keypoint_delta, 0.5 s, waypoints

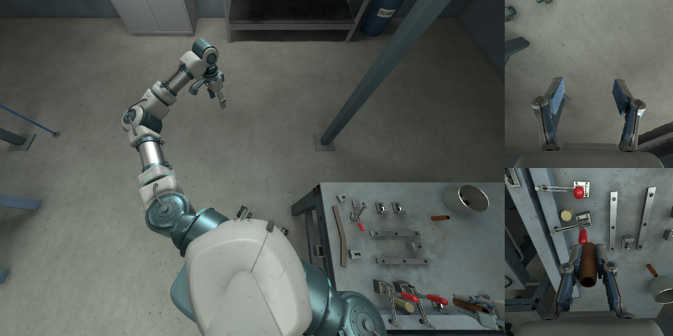R 594 578 -181, 0 100 -1, 6 1 100, 19. L -159 600 571, 0 100 0, -67 0 75, 70. Base. Camera 952, 0 93 37, 100 0 0

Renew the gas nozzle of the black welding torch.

R500500499502500518500500482 L500499499500500500500500500 B512496516
